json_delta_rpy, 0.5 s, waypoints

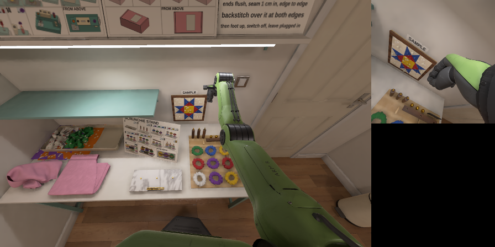R 766 -93 1156, 0 0 -100, 99 12 0, 0, tips 17 49 122, 25 52 125, 6 45 122, -10 43 56. Base. Head 5 48. Camera 129 6 1637, 67 6 -74, 9 -100 0

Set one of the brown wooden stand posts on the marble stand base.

{"arm": {"position": {"x": -3.9, "y": 0.1, "z": 0.3}, "rotation": {"roll": -0.2, "pitch": 0.0, "yaw": -0.2}, "grip": 0.38, "thumb": {"thumb_x": -1.8, "thumb_y": -31.4, "thumb_z": 2.7}, "index": {"index_x": 1.0, "index_y": 24.4, "index_z": 0.5}, "middle": {"middle_x": 0.7, "middle_y": 30.8, "middle_z": 3.2}, "ring": {"ring_x": 0.0, "ring_y": -2.2, "ring_z": 6.7}}, "base": {"forward": 0.1, "left": 0.0, "turn_left": 0.0}, "head": {"pan": 0.0, "tilt": 0.2}}
